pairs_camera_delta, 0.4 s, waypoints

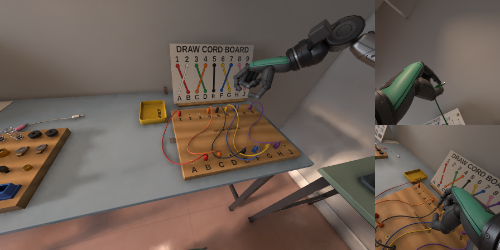R 181 -98 408, -34 77 54, -61 -62 50, 13, tips 17 27 107, 17 67 108, 6 44 74, -10 40 66, -22 39 59. L -558 -251 -49, -22 -15 96, 8 98 17, 1, tips 15 -35 124, 16 -57 126, 6 -45 62, -10 -43 56, -22 -41 51. Base. Camera 1166, 6 -73 -68

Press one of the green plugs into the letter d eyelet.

R: position x=+0 y=+0 z=+0 grip=-1 thumb thumb_x=+0 thumb_y=+0 thumb_z=+0 index index_x=+0 index_y=+0 index_z=+0 middle middle_x=+0 middle_y=+0 middle_z=+0 ring ring_x=+0 ring_y=+1 ring_z=+0 little little_x=+0 little_y=+0 little_z=+0 | L: position x=+0 y=+0 z=+0 grip=-1 thumb thumb_x=+2 thumb_y=-13 thumb_z=-4 index index_x=+2 index_y=+12 index_z=-4 middle middle_x=+0 middle_y=+0 middle_z=+0 ring ring_x=+0 ring_y=+0 ring_z=+0 little little_x=+0 little_y=+0 little_z=+0 | base forward=+0 left=+0 turn_left=+0.0
